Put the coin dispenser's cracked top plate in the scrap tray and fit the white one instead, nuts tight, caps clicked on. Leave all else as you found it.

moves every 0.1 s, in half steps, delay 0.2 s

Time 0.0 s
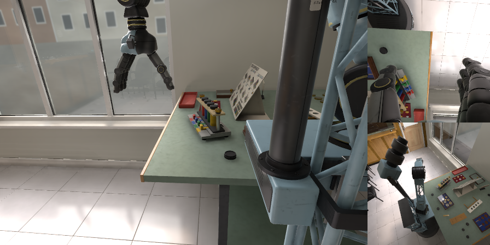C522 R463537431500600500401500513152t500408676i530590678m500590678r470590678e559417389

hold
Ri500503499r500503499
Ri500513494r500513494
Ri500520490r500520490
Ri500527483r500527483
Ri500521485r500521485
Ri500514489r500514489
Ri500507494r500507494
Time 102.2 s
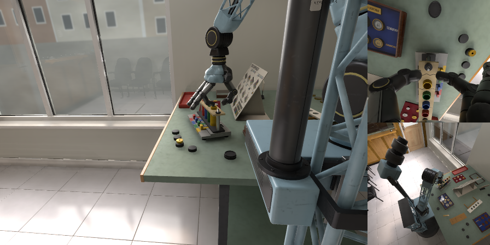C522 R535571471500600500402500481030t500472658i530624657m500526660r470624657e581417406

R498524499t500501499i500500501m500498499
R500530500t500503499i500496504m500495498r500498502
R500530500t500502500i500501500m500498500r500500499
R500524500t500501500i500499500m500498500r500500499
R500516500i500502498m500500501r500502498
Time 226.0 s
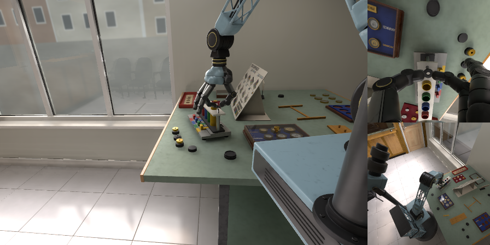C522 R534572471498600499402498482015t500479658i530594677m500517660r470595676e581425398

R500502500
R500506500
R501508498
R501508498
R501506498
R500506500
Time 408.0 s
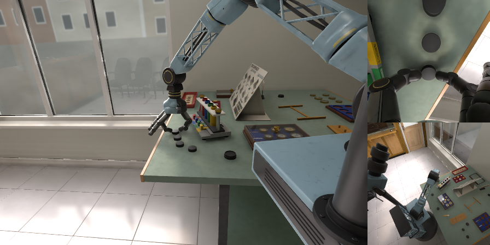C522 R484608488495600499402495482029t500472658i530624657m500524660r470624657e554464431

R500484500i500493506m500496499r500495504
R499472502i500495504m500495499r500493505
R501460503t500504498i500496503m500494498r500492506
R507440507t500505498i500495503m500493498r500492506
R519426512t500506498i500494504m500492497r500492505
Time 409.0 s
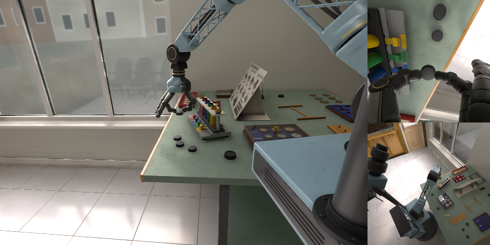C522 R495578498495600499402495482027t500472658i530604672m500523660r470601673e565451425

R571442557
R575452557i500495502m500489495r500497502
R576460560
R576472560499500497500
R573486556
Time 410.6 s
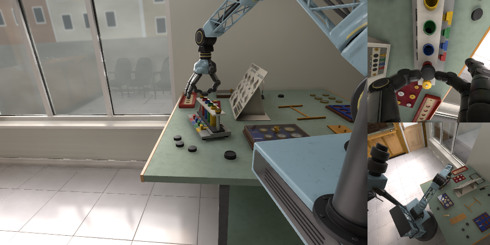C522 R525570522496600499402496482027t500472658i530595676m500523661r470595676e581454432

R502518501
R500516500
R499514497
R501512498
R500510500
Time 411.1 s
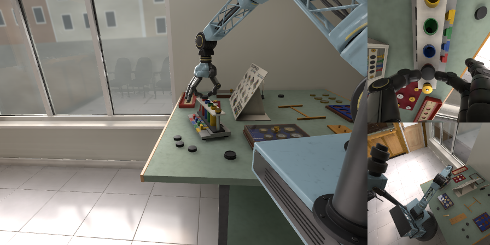C522 R525575522496600499402496482027t500472658i530595676m500523661r470595676e581455433

R500510500
R500508500
R500508500
hold
hold
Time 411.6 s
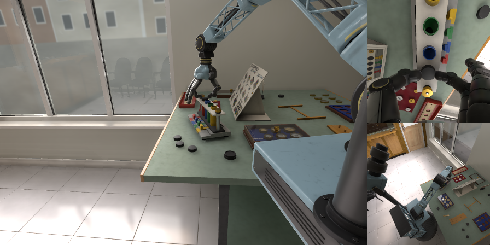C522 R525577522496600499402496482027t500473658i530595676m500523660r470595676e581456433

R500500500
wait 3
R499504502t500504499m500493497
R498508499500498500500t500501500m500499500
Rt500499500m500501500
R500508500500496500500
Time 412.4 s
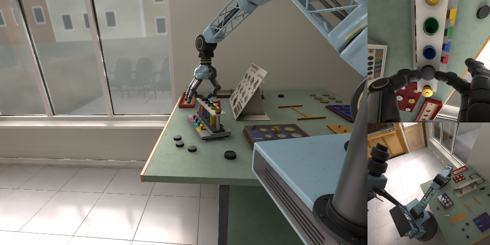C522 R525577522496600499402496481027t500472658i530595676m500523660r470595676e581456434

R500506500t500498500m500502500
R500502500500496500500
R500484500t500495501m500505501
R498466499t500492501i500513493m500509500r500513493
R488452485t500495500i500520489m500507500r500517491
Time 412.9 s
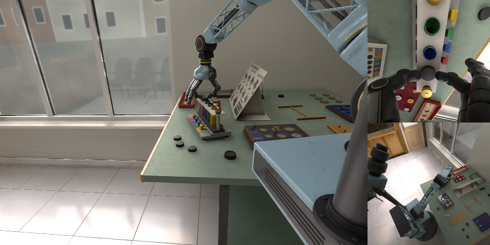C522 R525577522497600499402496478031t500471657i530595676m500525660r470595676e581456433

R477452469t500498500m500503500r500518489
R458468447500502500500i500514491r500514490
R441486429t500501500i500511491m500499500r500510492
R434502421i500508493r500509492
R437512420499502502500i500505495r500506495
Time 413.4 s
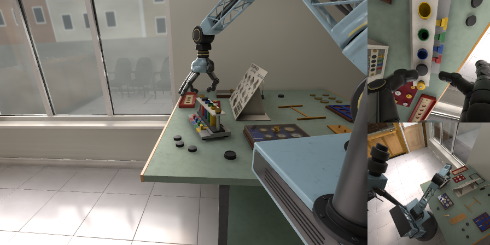C522 R518567513496600499402496479043t500465658i530618663m500532660r470617664e578447426

R442522420
R443528421i500502499r500502498
R444538424
R446546425500502500500
R448552429
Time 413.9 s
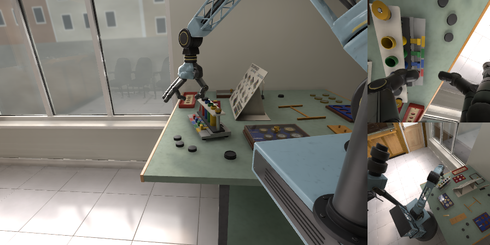C522 R502572492496600499402496480042t500466658i530625656m500532660r470624657e570442419

R450558433
R460566444499500502500
R468572456
R479566473
R488558485
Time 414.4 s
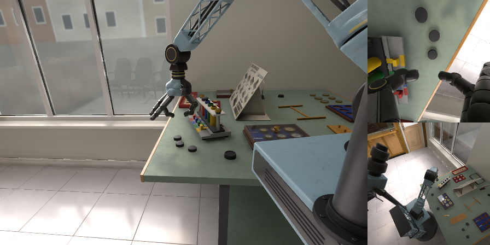C522 R489588474496600499402496482042t500466658i530625657m500532660r470624657e560446418

R497544493
R502530497
R501514498
hold
R500500500500502500500
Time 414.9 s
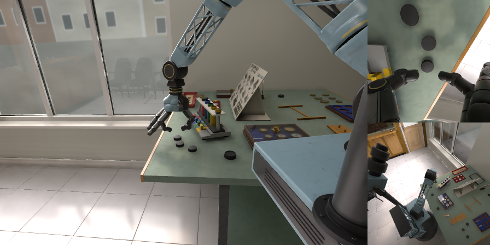C522 R487601471495600499402495481042t500466658i530625657m500532660r470624657e556451421

hold
hold
R502510501
R501522503
R499528502
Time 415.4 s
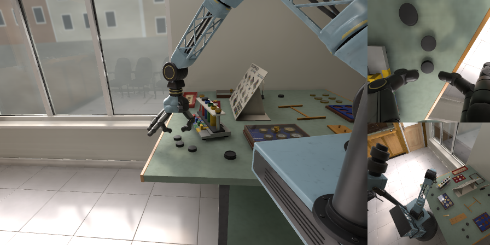C522 R487602471495600499402495482042t500466658i530625657m500532660r470624657e556451421

R500528500
R503520499
R502514501
R502508501
hold
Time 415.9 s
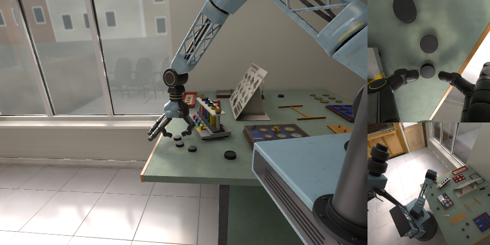C522 R487608471495600499402495482042t500466658i530625657m500532660r470624657e554455424

hold
hold
Rt500504500m500496500
Rt500506500m500495500
Rm500495500
Rt500504500m500495500
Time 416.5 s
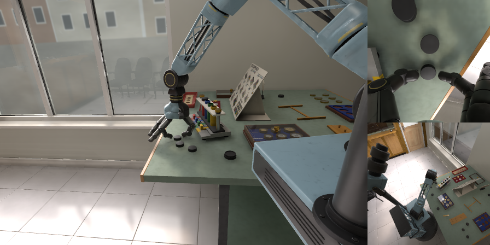C522 R487609471495600499402495482038t500468658i530625657m500530660r470624657e554455424

Rt500503500m500495500
Rm500495500
Rt500499499m500497498r500499501
Rt500501499i500497503m500495497r500496503
R501498498i500495504r500495504
R501494498t500503499i500494505m500495499r500495505
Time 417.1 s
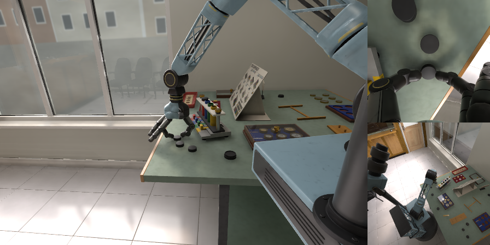C522 R487608471495600499402495482029t500472658i530625657m500524660r470624657e554455424

R500490500i500495504m500496499r500496504
R500488500t500504499i500494505m500495499r500493505
R500478500t500505498i500493505m500494498r500494505
R500464500i500494504m500493498r500492505
R504446505t500506498i500495503m500492497r500492505
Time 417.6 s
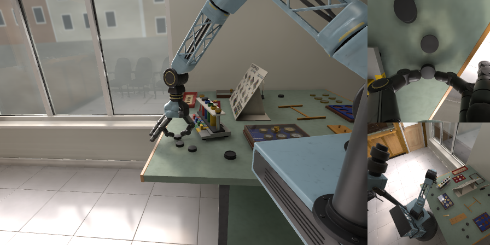C522 R487606471495600499402495482028t500472658i530615665m500523660r470615665e555453423

R511430512i500493504m500491496r500495503
R523418524t500507497i500492505m500490496r500492504
R536414537i500492505r500492505
R547416546i500492505r500492505
R557422552i500494503r500492504
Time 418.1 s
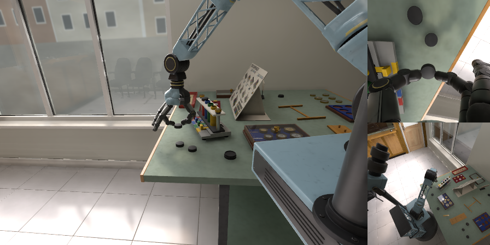C522 R490589475495600499402495482027t500472658i530605671m500523660r470605671e563444418

R565432558r500496502
R566440563
R569446567t500508497i500497501r500498501
R575450569499500497500
R578460571
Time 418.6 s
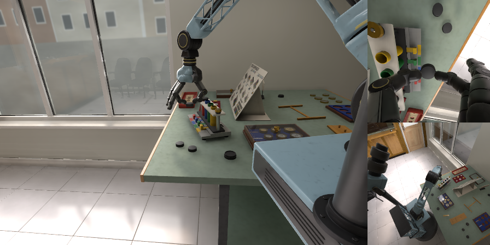C522 R507569491495600499402495482027t500472658i530598675m500523660r470597675e576439417

R575476571
R563500561
R544524542
R524536525
R508536510
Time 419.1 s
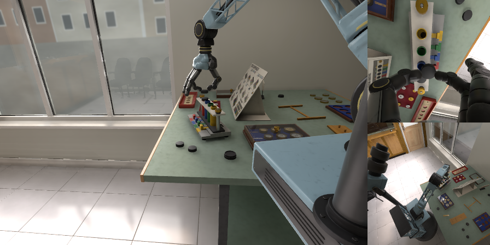C522 R525563509496600498402496482027t500473658i530595676m500523661r470595676e584443423

R501524503
R498510499
hold
hold
hold
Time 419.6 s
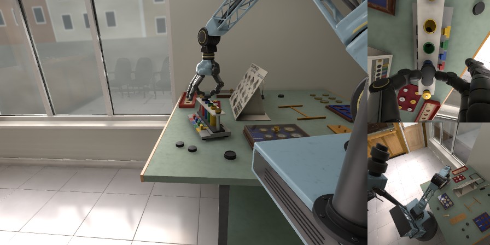C522 R527570511496600499402496482027t500473658i530595676m500523661r470595676e584445425

R500508500
R503516499
R501520498
R501516498
R500514500
R499514502
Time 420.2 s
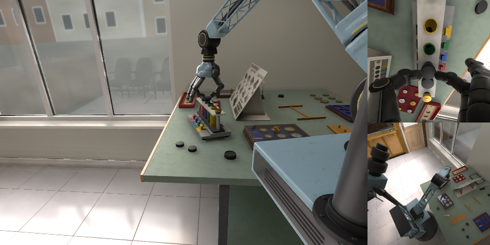C522 R527573511496600499402496482027t500473658i530595676m500523661r470595676e584447426

R500512500
R501510498
R501510498
R500508500
R500508500
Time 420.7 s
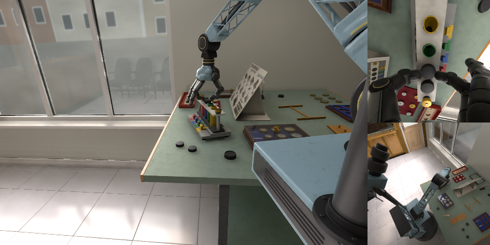C522 R527576511496600499402496482027t500473658i530595676m500523661r470595676e583448427

hold
hold
R500500500
hold
hold
hold
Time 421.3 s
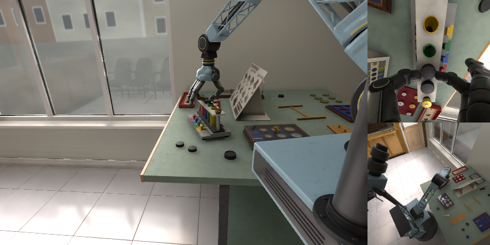C522 R527576511496600499402496482027t500473658i530595676m500524661r470595676e583448427

R500504500500498500500t500504498m500493497
R501506498t500501500m500499500
R501506498500496500500t500499500m500501500
hold
R500506500500496500500t500498500m500501500
R500502500t500498500m500502500
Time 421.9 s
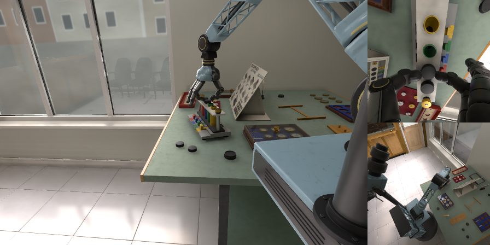C522 R527577511496600499402496480028t500473658i530595676m500524660r470595676e584448427

R501486498t500495500m500505500
R498466496t500492500i500513493m500509500r500513493
R487450483t500495500i500520489m500506500r500517491
R475450465t500498500i500520488r500520487
R460466439i500516489m500499500r500514490
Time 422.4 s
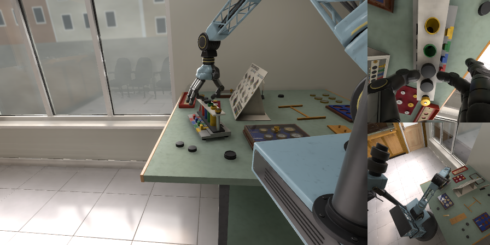C522 R527572510496600499402496479041t500467658i530602673m500531660r470602673e584445424

R448484422i500510492m500499500r500511491
R441502413499502502500i500507494r500508493
R438514411r500505495
R441522413r500503497
R444526417498502499500i500501499
